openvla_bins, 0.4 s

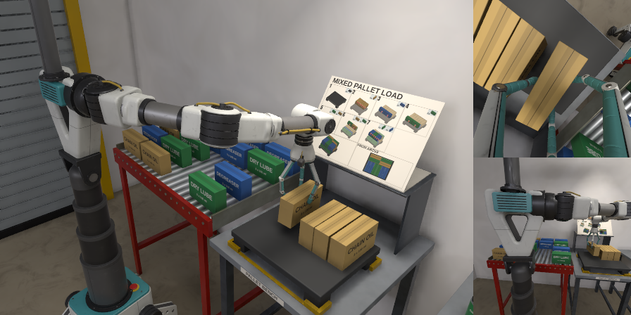R 220 134 1316, 0 90 44, -73 -30 62, 77, tips 0 -40 203, 41 23 199, -41 23 200. Base. Camera 1674, 0 -89 -46

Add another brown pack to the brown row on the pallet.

134 131 128 129 137 133 91 128 128 128 128 128 128 128 128 128 128 128 128
